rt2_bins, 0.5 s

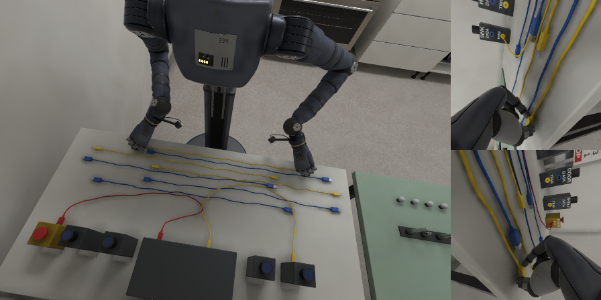R 272 -313 14, 1 -65 -76, 100 0 1, 7, tips 14 31 125, 15 63 126, 6 43 74, -10 40 66, -21 39 60. L 268 442 14, 0 65 -76, -100 -1 0, 3, tips 15 -34 124, 16 -59 126, 6 -44 75, -10 -40 66, -21 -39 60. Base. Camera 698 86 850, -49 -1 -87, -14 99 7

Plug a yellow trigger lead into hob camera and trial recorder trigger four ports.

0 128 128 128 128 128 128 254 128 129 127 128 124 127 128 128 128 128 128 128 128 128 128 128 128 128 128 128 128 255 130 118 124 130 140 124 128 128 126 128 128 126 128 128 126 128 128 128
